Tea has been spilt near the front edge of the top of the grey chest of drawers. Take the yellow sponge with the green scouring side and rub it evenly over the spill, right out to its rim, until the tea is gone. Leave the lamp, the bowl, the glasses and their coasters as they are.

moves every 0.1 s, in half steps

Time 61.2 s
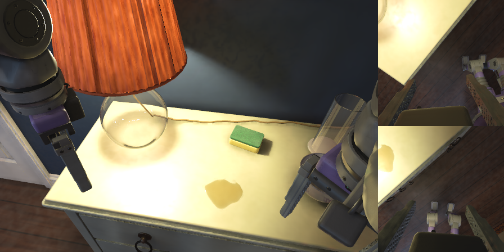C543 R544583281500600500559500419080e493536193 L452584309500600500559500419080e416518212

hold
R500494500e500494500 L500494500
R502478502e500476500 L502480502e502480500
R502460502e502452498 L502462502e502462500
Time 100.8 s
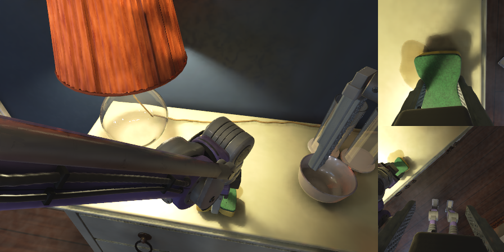C543 R544555282500600500559500419080e494507192 L518636325502599513484513402047e460515263

L504500518
L504500518
L504500518
L504500520
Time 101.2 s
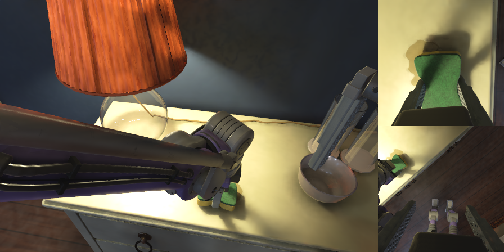C543 R544555282500600500559500419080e494507192 L518636329502599513484513402047e460516265

L504500520
L504500520
L504500518
L504500518
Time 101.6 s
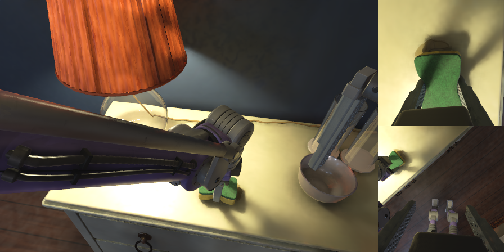C543 R544555282500600500559500419080e494507192 L519636334502599513484513402047e461518267

L504500518
L504500520
L504502520
L504502518
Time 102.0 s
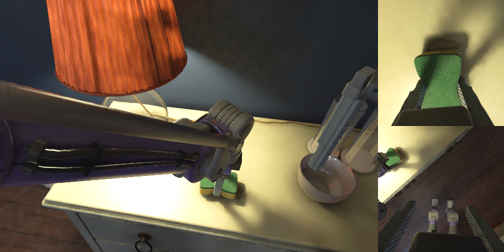C543 R544555282500600500559500419080e494507192 L520636338502599513484513402047e462520269

L504500518
L502500518
L502500518
L504500518
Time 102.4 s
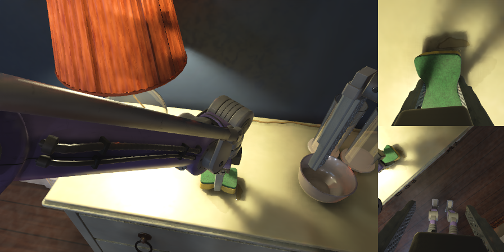C543 R544555282500600500559500419080e494507192 L520636342502599513484513402047e462521271

L503500514
L502502510
hold
L500500502
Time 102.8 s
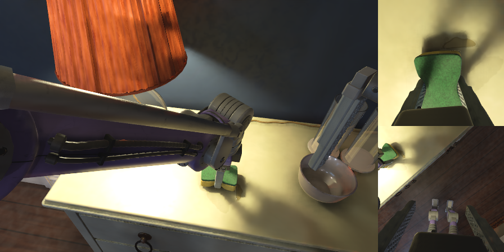C543 R544555282500600500559500419080e494507192 L521636343502599513484513402047e462522272

hold
hold
L508502500
L516502499
